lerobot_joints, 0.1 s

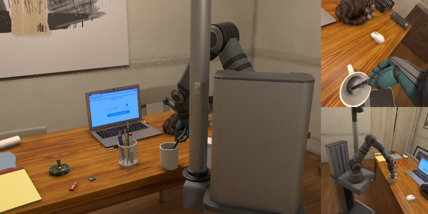R joints -60 27 -8 116 -21 29 114, 328 314 123, -19 39 -90, 72 -56 -40, 7, tips 13 29 105, 17 47 105, 3 50 106. Torso joints 573. Camera -903 6 658, 91 28 -30, 29 -96 -2
{"j1.pos": -60.3, "j2.pos": 27.4, "j3.pos": -8.4, "j4.pos": 116.1, "j5.pos": -20.7, "j6.pos": 29.4, "j7.pos": 114.1, "grip.pos": 9, "thumb_x.pos": 13.1, "thumb_y.pos": 28.8, "thumb_z.pos": 104.6, "index_x.pos": 17.3, "index_y.pos": 47.4, "index_z.pos": 104.9, "middle_x.pos": 3.4, "middle_y.pos": 50.1, "middle_z.pos": 105.6, "t1.pos": 573.0}

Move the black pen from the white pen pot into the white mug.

{"j1.pos": -57.8, "j2.pos": 21.8, "j3.pos": -7.8, "j4.pos": 117.0, "j5.pos": -19.4, "j6.pos": 33.4, "j7.pos": 109.9, "grip.pos": 36, "thumb_x.pos": 13.1, "thumb_y.pos": 15.8, "thumb_z.pos": 104.6, "index_x.pos": 17.3, "index_y.pos": 61.4, "index_z.pos": 105.9, "middle_x.pos": 3.3, "middle_y.pos": 62.2, "middle_z.pos": 105.6, "t1.pos": 573.0}
